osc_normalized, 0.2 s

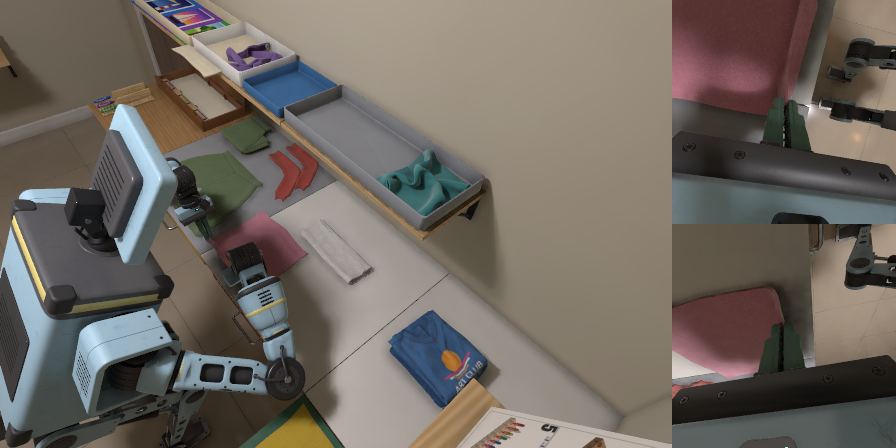R 414 -109 830, 2 38 -92, -100 0 -2, 2. L 417 113 828, 3 -38 -92, -100 0 -3, 4. Base. Camera 194 -767 1831, 44 49 -75, 77 -64 3

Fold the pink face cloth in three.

[0.092, 0.005, 0.049, 0.026, 0.080, -0.001, 0.99, 0.086, 0.006, 0.056, -0.013, 0.089, 0.014, 0.98, 0.000, 0.000, 0.000]
